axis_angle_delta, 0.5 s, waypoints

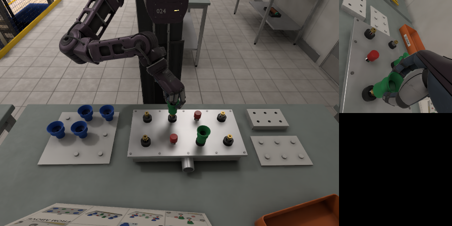R 482 -50 145, 11 -2 -99, 69 72 6, 26, tips 13 20 104, 20 58 105, 5 58 106, -8 34 54, -18 33 49. Base. Camera 914 -160 583, -65 15 -74, 19 98 3

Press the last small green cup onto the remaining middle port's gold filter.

position: -0.1 -0.1 0.0; rotation: 0.44 -0.87 0.20 0.1; gripper: 0.9; thumb: 0.1 1.6 -0.4; index: -0.1 -0.7 -0.2; middle: 0.0 -0.8 -0.3; ring: 0.0 0.0 -0.3; little: 0.1 0.0 -0.2
base: 0.0 0.0 0.0
